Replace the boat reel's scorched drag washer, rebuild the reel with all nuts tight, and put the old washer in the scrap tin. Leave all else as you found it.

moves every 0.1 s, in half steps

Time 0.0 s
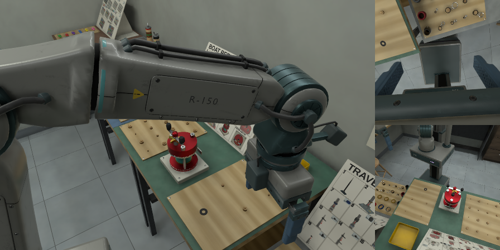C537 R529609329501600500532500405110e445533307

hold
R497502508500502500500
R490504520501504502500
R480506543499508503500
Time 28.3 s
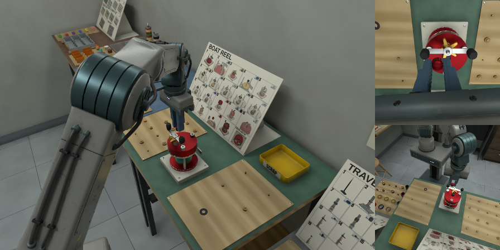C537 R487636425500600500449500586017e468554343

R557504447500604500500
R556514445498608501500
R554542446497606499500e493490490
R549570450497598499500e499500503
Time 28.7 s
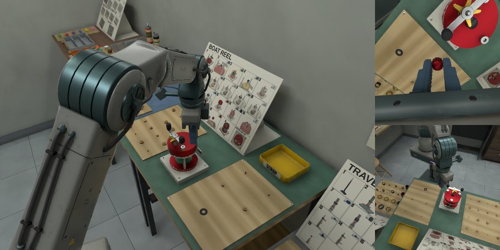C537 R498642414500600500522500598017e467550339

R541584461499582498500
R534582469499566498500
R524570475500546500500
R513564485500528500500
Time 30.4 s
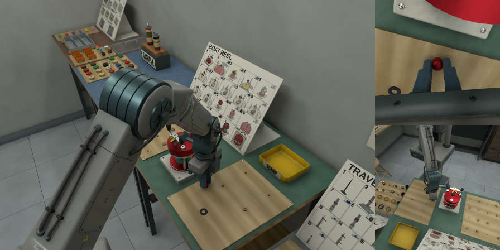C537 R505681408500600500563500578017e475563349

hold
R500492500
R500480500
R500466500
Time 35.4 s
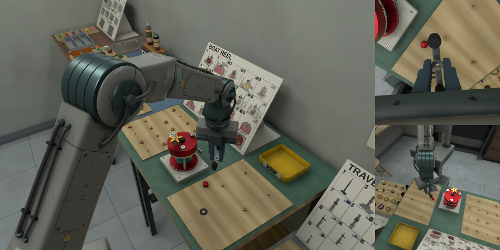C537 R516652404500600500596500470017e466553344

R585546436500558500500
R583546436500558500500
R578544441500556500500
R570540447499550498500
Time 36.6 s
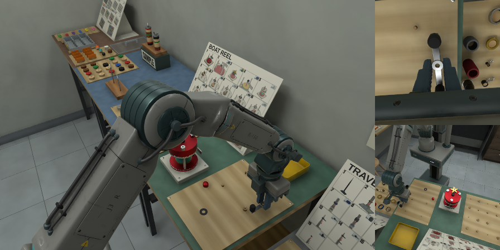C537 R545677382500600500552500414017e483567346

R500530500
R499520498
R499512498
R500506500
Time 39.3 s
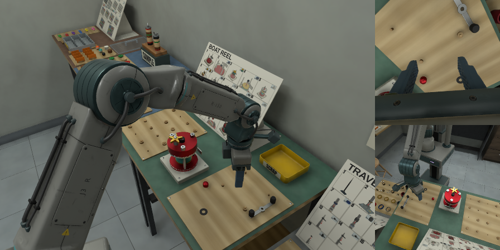C537 R525659397500600501493501400062e465558350

R415452564498574501500
R415452564498574501500
R418452565499574498500
R415452564499574498500
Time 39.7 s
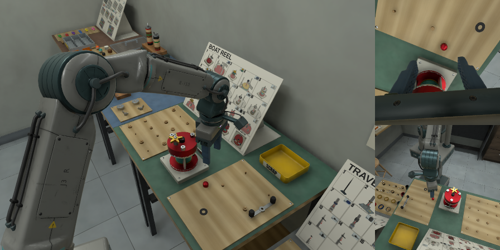C537 R508649411500600500444500417062e451555354

R417454564500572500500
R421456562500570500500
R425464557500564500500e446508521
R433474550500558500500
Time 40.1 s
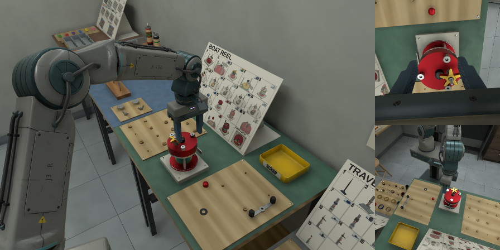C537 R492640423500600500412500452062e439555358

R446486541500548500500
R460496532500538500500
R469506523500528500500
R478518515500518500500
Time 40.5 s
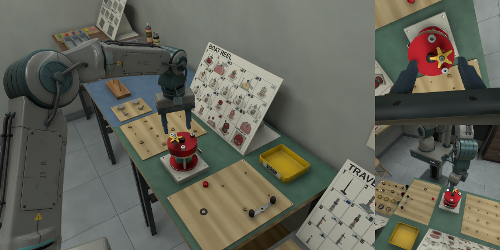C537 R483640429500600500403500476062e433557361

R488528508500510500500
R497540504
R498544501
R500538500
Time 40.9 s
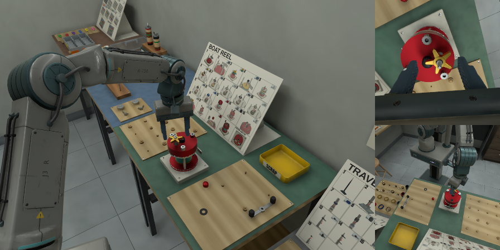C537 R482648430500600500402500479062e432560363

R499522498
R501510497
hold
hold
hold
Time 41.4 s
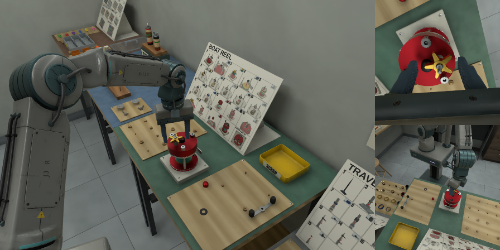C537 R482650430500600500402500478062e432561364

R500500500500500500460
R500500500500500500460
R500500500500500500460
R500500500500500500490
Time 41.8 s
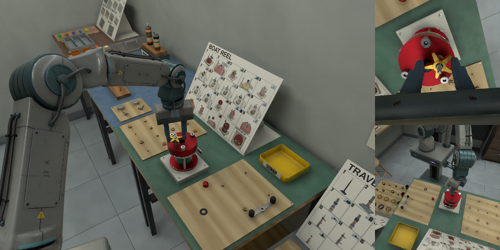C537 R482650430500600500402500478041e432561364

R501500502500476500490
R501500502501434502490
R501500502501400502500
R499500503501388502500
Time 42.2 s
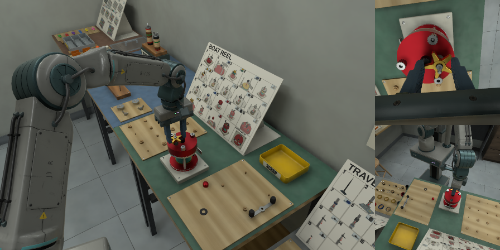C537 R482650430500600500418500442041e435559363

R499500503501386502500
R499500503501386502500
R499500503501386502500e524496491
R499500503499386503500
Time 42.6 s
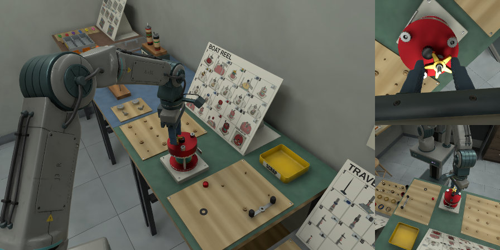C537 R482650431501600500485500401041e441558360

R498500501499386503500
R498500501499386503500
R498500501501388502500
R498500501501388502500
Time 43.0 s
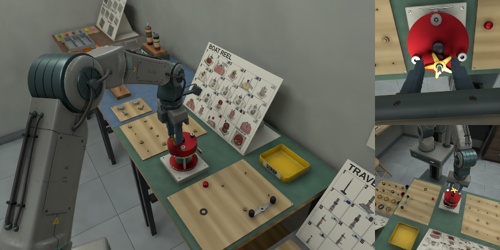C537 R481650431500600500561500421041e446557358

R497500499501386502500
R497500499499386503500
R499500498499386503500
R499500498499386503500
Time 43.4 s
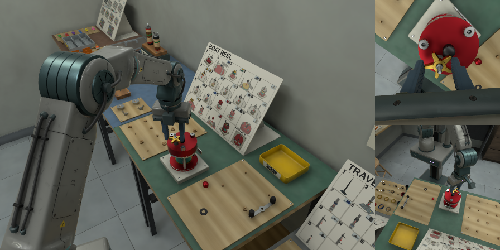C537 R481650430501600500599499489041e452556355

R499500498499386503500e524500491
R499500498499386503500
R499500498499386503500
R501500497499386503500
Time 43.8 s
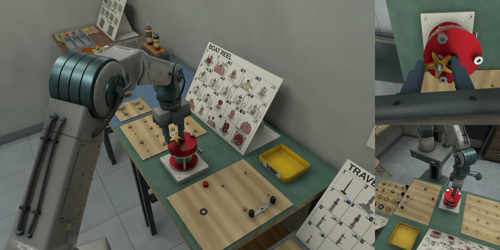C537 R481650430501600501577499564041e457555352

R502500499499386503500
R502500499497386504500
R502500499497388504500
R502500499497388504500
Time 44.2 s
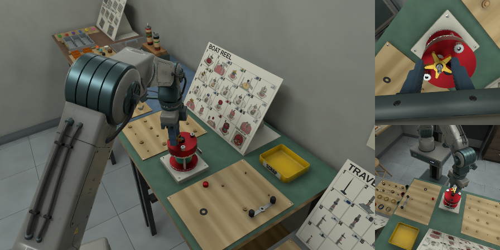C537 R482650429501600501507499600041e463556350

R502500499499386503500
R503500501498386501500e527510496
R503500501498410501500
R500500500498454501500
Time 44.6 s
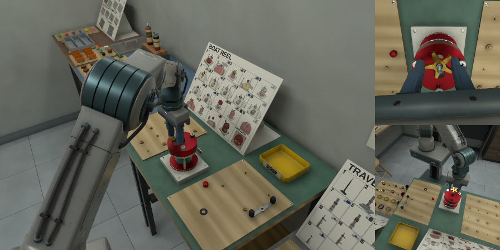C537 R482650429500600501437500578041e469558349

R500500500498486501500
hold
hold
R500500500498500501520
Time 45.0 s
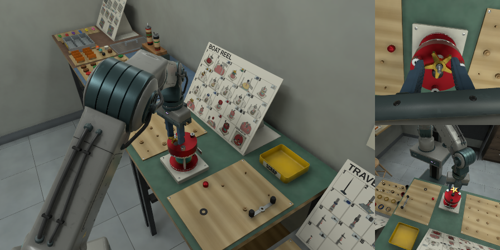C537 R482650429500600500432500574041e470558348

hold
hold
hold
R499500498500524500500
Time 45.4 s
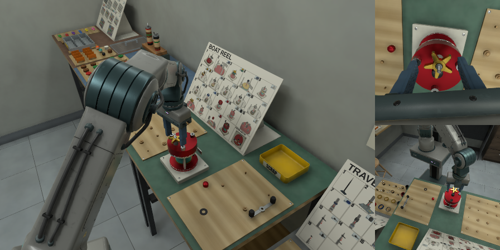C537 R482650429500600500432500574061e470559349

R499500498500566500500
R497500499499596498500
R498498501499608498500
R498498501499608498500
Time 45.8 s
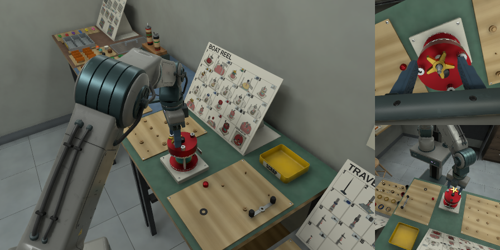C537 R482650429500600500484500599061e465557350

R497500499500610500500
R497500499499610498500
R498500501499610498500
R498498501499608498500
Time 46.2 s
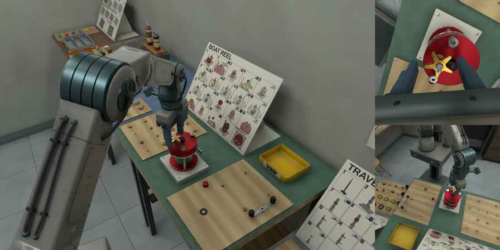C537 R481650429500600500558500582061e460556352

R498500501500608500500
R499500503500608500500e467500514
R499500503499608498500
R499500503499608498500
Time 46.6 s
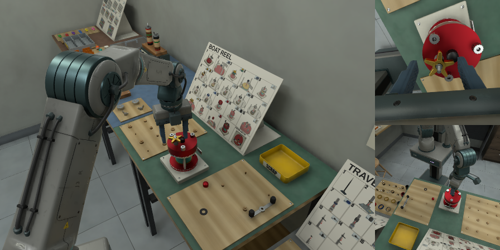C537 R481650430500600500598500519061e453556354

R501500502499610498500
R503500501500610500500
R501500502500610500500
R501500502500608500500
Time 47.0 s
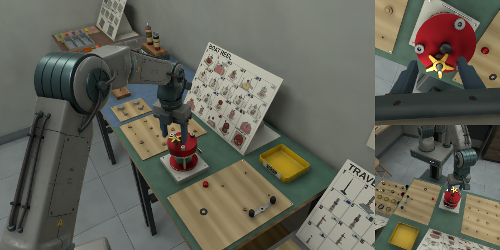C537 R481650430500600500583500444061e448556356

R501500502499608498500
R503500501499608498500
R503500501499610498500
R504500500500610500500
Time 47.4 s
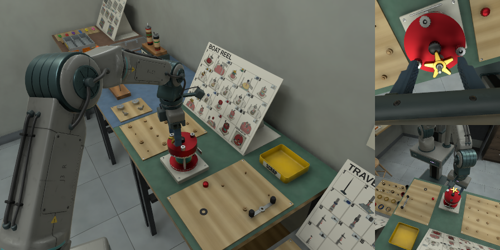C537 R482650431500600500521500402061e443557359

R502500499500608500500
R504498498500608500500
R502500499500608500500e469510515
R502500499499610498500
